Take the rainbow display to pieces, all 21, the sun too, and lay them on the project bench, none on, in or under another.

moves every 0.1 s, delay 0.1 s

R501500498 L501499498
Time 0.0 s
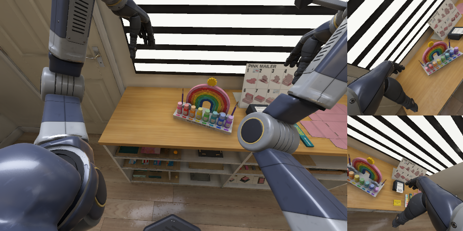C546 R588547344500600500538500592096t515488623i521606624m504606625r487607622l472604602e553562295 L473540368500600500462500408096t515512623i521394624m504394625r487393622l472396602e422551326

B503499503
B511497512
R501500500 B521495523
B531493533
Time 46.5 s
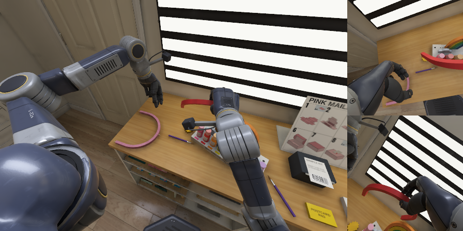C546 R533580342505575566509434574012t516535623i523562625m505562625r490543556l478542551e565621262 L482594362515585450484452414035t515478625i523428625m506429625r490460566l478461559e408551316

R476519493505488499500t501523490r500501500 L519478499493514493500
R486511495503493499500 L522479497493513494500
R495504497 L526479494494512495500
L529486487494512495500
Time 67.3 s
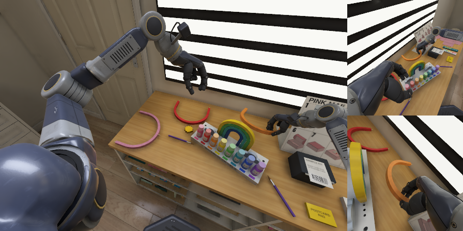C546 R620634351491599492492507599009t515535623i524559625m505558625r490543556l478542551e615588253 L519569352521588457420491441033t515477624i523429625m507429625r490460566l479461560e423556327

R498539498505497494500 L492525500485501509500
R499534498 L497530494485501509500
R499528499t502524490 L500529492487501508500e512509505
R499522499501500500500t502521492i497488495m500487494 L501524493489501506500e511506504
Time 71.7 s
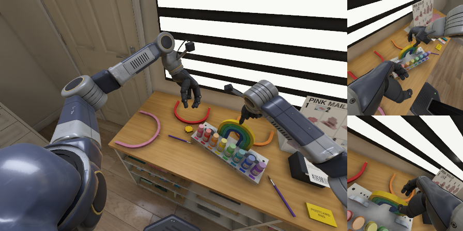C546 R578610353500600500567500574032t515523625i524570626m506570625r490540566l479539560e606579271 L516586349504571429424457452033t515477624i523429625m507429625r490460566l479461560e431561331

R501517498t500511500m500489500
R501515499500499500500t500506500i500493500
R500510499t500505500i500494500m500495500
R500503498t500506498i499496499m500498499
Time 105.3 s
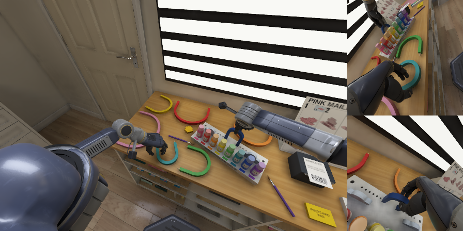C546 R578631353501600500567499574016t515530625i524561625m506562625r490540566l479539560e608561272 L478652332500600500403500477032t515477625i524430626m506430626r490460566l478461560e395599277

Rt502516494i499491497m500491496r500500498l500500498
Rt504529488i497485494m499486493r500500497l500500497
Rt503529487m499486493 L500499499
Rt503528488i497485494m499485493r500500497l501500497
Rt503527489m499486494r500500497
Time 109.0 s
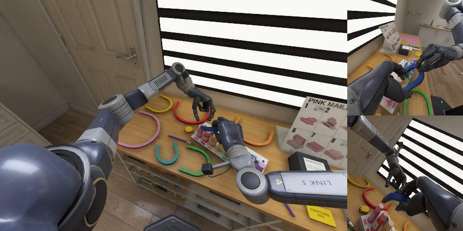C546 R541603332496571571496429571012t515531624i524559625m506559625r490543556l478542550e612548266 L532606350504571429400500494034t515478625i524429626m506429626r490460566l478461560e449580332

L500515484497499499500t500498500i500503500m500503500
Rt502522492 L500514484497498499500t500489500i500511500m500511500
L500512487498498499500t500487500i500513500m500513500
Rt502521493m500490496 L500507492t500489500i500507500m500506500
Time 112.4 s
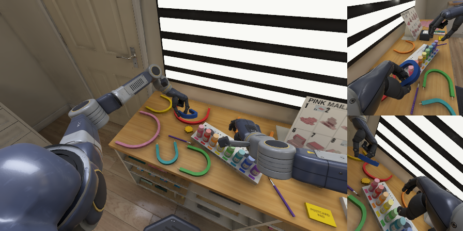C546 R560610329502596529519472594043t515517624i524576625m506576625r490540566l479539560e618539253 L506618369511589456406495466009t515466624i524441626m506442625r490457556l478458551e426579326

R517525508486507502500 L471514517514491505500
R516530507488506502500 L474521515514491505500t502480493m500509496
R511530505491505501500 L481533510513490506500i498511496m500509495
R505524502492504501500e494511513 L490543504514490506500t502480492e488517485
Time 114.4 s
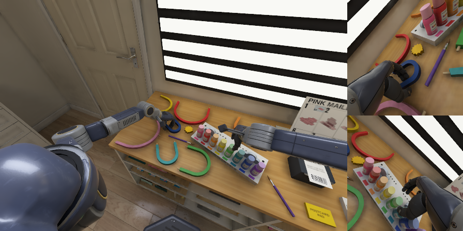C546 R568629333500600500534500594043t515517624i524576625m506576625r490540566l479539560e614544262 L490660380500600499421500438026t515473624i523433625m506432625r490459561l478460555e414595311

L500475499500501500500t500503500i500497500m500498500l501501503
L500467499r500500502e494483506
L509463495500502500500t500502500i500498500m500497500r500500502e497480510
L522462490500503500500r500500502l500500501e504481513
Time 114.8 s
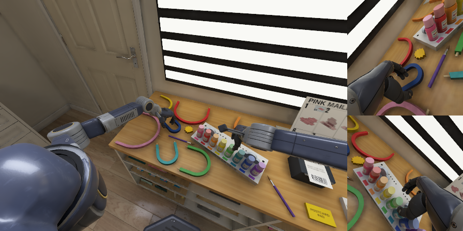C546 R568629333501600499534500594043t515517624i524576625m506576625r490540566l479539560e614544262 L490650380500600499421500439038t515480624i523427626m506428625r490459563l479461558e412591312

L534464485500504500500r500500502e511482517
L540469483500505500500
L544473482500506500500
L545475481500505500500
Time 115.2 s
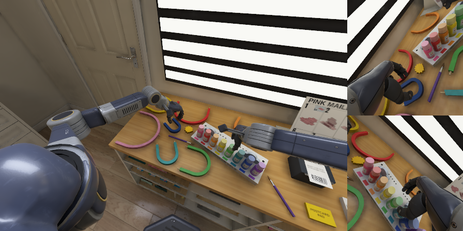C546 R568629333501600499534500594043t515517624i524576625m506576625r490540566l479539560e614544262 L503635375500600499417500444043t515482624i524424626m506424625r490459565l479461559e415583318

L545477480500505500500e528486520
L545478480501505500500e530485519
L544485481501505500500e531490516
L542496482500505500500e533496513
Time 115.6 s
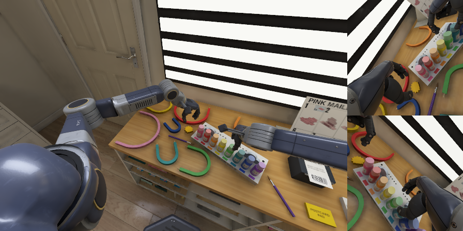C546 R568629333501600500534500594043t515517624i524576625m506576625r490540566l479539560e614544262 L523625367500600500413500450043t515482624i524424626m506424625r490459566l479461559e427577327

L530507487500504500500
L513516493500503500500
L501516498
hold
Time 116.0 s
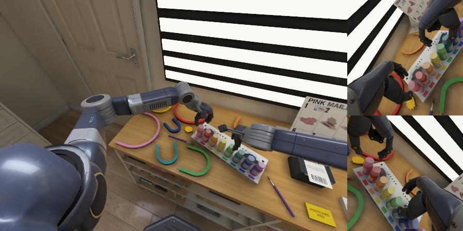C546 R568629333500600500534500594043t515517624i524576625m506576625r490540566l479539560e614544262 L535628362499600500410499456043t515482624i524424626m506424625r490459566l479461559e436578330

L499501499
hold
hold
hold
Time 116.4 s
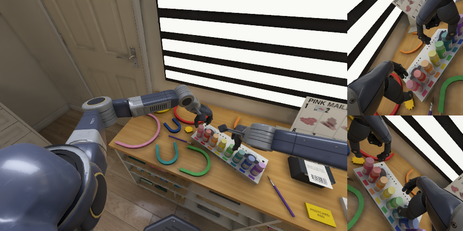C546 R568629333500600500534500594043t515517624i524576625m506576625r490540566l479539560e614544262 L535630362499600500410499456043t515482624i524424626m506424625r490459566l479461559e436579330

R500507499 L500506499
R500515499t500504500i500496500m500495500 L500513500500500499500t500495500i500505500m500504500
R500518500501500500500t500512500i500488500m500488500 L500517500t500487500i500513500m500512500
R500516499t500512500i500488500m500488500 L499516499i500513500m500512500
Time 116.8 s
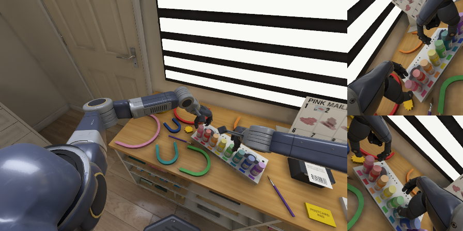C546 R568633333500600499534500594042t515518624i524575625m506575625r490540566l479539560e614546263 L535632362500600500410500456041t515481624i524425626m506425625r490459566l479461559e436581329

R499510499t500510500i500495500m500494500 L499510499t501495499i500503499m500502499
Rt501500500i500496500m500496500 Lt502483495i499508497m500507497r500500498l500499499
Rt502512496i499493498m500493497r500500499l500500499 Lt504470488i498515495m499514494r500500497l501500497
Rt503526490i498486495m499487494r500500497l500500497 Lt504464483i497520493m499519492l501500497
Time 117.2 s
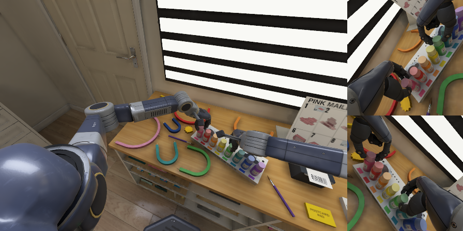C546 R568637333500600500534500594023t515527625i524566626m506565626r490540566l479539560e614550264 L535637362500600500410500456022t515471624i524435625m506433625r490459565l479461559e436584329

Rt504533486i497484494m499486493l501500497 Lt504464483r500500497l501499497
Rt503530488i497485495m499487494r500500497 Lt504465484i497520493r500500497l501500498
Rt503530488i497484495m500486494r500500497l501501497 Lt504467485i497519493l500500498
Rt503529489 Lt504469487i497518494m499516494r499500497l500500498
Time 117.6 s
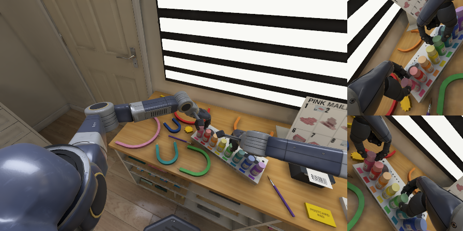C546 R568637333500600500534500594019t515529624i524564625m506563625r490540563l479539557e614550263 L535637362500600500410500456019t515469623i524436625m506435625r491459561l479460555e436584329

Rt502526490i498485495m500487495r500500497l500500498 Lt503472489i497516495m500514495l500500498
Rt502524491i498487495m499489495r500500497l500500498 Lt503475490i498514495m500513495r500499497l500499498
R500498499t501520493i499489496m499490496l500500498 L500498499t502478492i498513496m500511496r500499498
R500491499t501518494i499490497m499491496r500501498l500501498e500492498 L500492499t502480493i498512496m500510496l500499499e501493503
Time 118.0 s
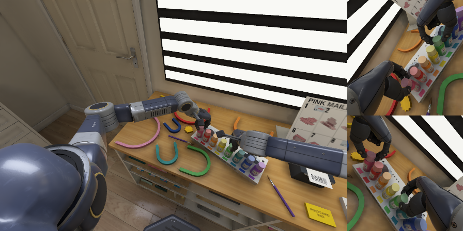C546 R568637333500600500534500594019t515529624i523564625m506563625r490540559l479539554e614550263 L535637362500600500410500456019t515469624i524436625m506435625r490459558l479460553e436584329

R500482499e500485496 L500483499t502481494i498511497r500499499l500499499e501488504
R499472499500499500500r499501499l500501499e500480494 L500474499501499500500m500509496
R499465498500498500500i498489497r499501499l500501499e500476491 L501469500501498500500r500499499l500499499
R499456498500498500500 L508468508500495500500
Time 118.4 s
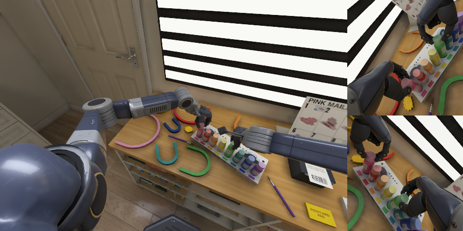C546 R568630333500600500534500594019t515529624i524564625m506563625r490541557l479541552e614545262 L535631362500600500411500455020t515470624i524436625m506435625r490458557l478459551e436579330

R500449499500497500500t502520494r500501499l500501499e506485483 L517470519500492500500t502479493i498511496r499499499
R500446500500496501500e510500482 L526480528500491500500
R502447499500496501500e512512484 L532491534500490500500t502478492m500510496
R507448499500497500500e511517488 L534499537500489500500t502477492i498512496
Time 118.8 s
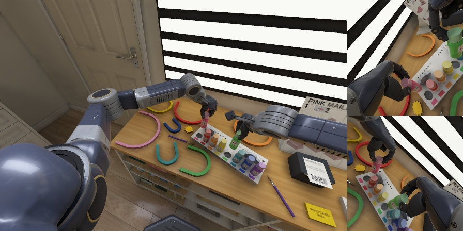C546 R568609333500600501529499596019t515529624i524564625m505563625r490542556l478542551e617538255 L542619370500600500416500446020t515470624i524436625m506435625r490457556l478458551e445573333

R514449499500497500500t502519494r500501499e510518489 L532506536501489500500t502476491m500511496
R525455499499496500500e510513485 L526519529501490500500
R535463499499495500500e509515485 L519531520501491500500i497512496
R543473499500495500500 L509535511501492500500
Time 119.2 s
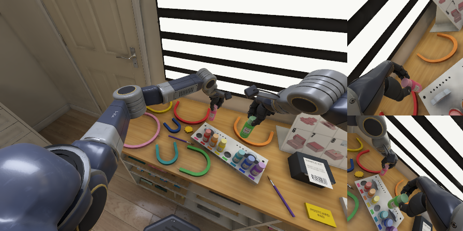C546 R574588333500600500524500597019t515529624i524564625m505563625r490543556l478542551e621544248 L555622385500600499425499434019t515470624i525436625m506435625r490457556l478458551e464571334

R549483499500496500500 L502533503501495500500t503477492
R552492499500496499500t501518494m500492497 L498526500
R552499500500496499500 L498519499501499499500t502482494i499510497m500508497
R551507500500496500500e505515485 L498511499t500494498i500503499m500503499
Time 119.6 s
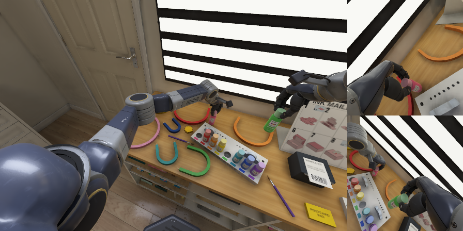C546 R595580333500600500518500598019t515529624i524564625m506563625r490543556l478542551e625550239 L558636388499600499430499428020t515470624i524436625m506435625r490457556l478458551e471577332

R550514500500496500500e504516487 L499505499t500501500i500499500m500499500
R544525499500496499500e503521490 Lt500502500i499498500m500498500
R536535500500496499500t502519494e502524493 Lt500503500i499497500m500497500
R525544500500496500500e500528495 Lt500503500i500496500m500496500e503500501
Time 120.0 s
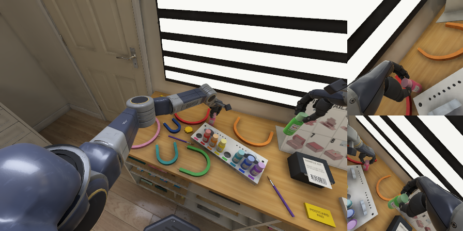C546 R617587334499600500511501599019t514529624i524564625m506563625r490543556l478542551e627558234 L558640389500600500431500428024t514473624i524434625m506433625r490457556l478458551e471579332

R516548500500496500500e499529495 Lt500506500i500494500m500494500r500502504l500502504
R506550500501496499500 Lm500497500r500501504l500501503
R501553499501496499500 Lt501503500r500502507l501502506
R499553499500497499500e495528499 Ll501500503
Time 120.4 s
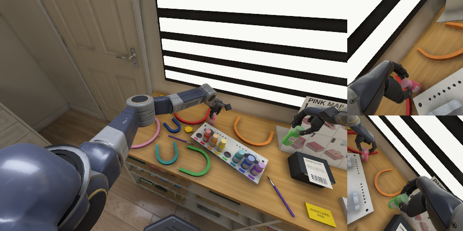C546 R625607334499600500505500600019t514529624i524564625m506563625r490543556l478542551e627570231 L558639388500600500431500428035t514478624i524429625m507428625r490459559l478460553e471578332

R499551499500497500500e494526500 Lr500500503l500500503
R499544499e493525501 Lr500500502l500500502
R499537499500498500500e494519502 Lr500500502
R498527499
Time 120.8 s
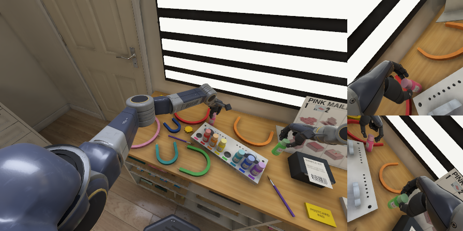C546 R625630334499600500501500600019t514529624i524564625m506563625r490543556l478542551e624582230 L558639388500600500431500428036t515479624i524428625m507428625r490459564l478460558e471578332

R498519499t502514496i499492497m500494497 Lr500500502l501500501
R498510499t501505499i499497499m500498499
R499504500t500499500i500501500m500501500
Rt500498500i500502500m500502500
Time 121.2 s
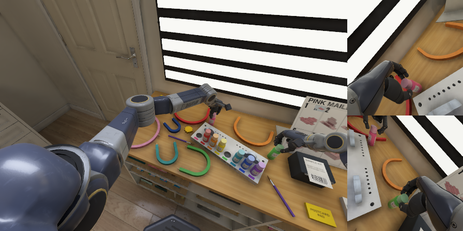C546 R625639334499600500499500600020t514528624i524564625m506563625r490543556l478542551e623586230 L558639388500600500431500428036t515479624i524428625m507428625r490460566l479460559e471578332

Rt500497500i500504500m500503500
Rt500497500i500504500m500504500
Rt501494500i500506500m500507500r500499504l500498504
Rt501496500l500499503
